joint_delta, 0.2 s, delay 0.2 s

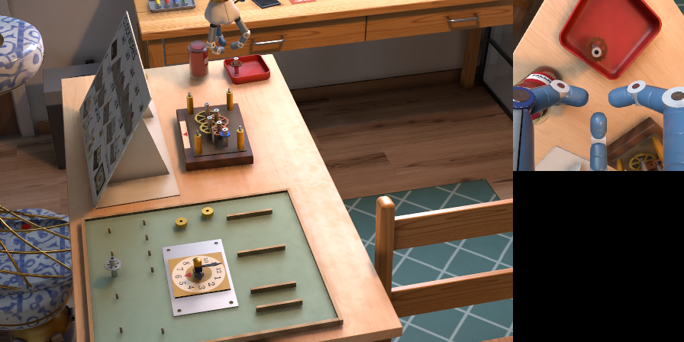R joints -4 66 -14 50 15 62 68, 706 -23 98, 7 0 -100, 23 -97 1, 24, tips 0 -20 133, 17 10 132, -17 10 133. Torso joints 582. Base. Camera 430 -2026 1183, 14 79 -59, 98 -18 -2

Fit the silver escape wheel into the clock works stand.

R545379497699492452414501t500500500i500500500m500500500 B500500500
